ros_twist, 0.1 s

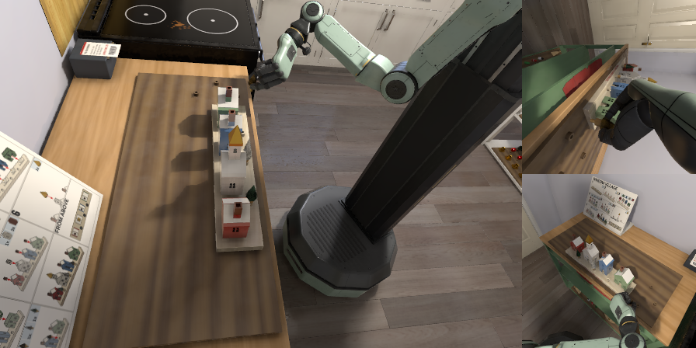R 440 -368 109, 70 -35 -62, 40 91 -7, 12, tips 19 33 148, 21 74 150, 8 54 75, -13 51 68. Base. Camera 915 322 695, -41 -47 -78, -86 49 15

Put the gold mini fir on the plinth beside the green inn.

twist: {linear: {x: 0.082, y: 0.203, z: -0.006}, angular: {x: 0.00, y: 0.00, z: 0.00}}
gripper: {position: 0.000}
thumb: {thumb_x: 0.000, thumb_y: 0.000, thumb_z: 0.000}
index: {index_x: 0.000, index_y: 0.000, index_z: 0.000}
middle: {middle_x: 0.000, middle_y: 0.000, middle_z: 0.000}
ring: {ring_x: 0.000, ring_y: 0.000, ring_z: 0.000}
cmd_vel: {linear: {x: 0.000, y: 0.000}, angular: {z: 0.00}}
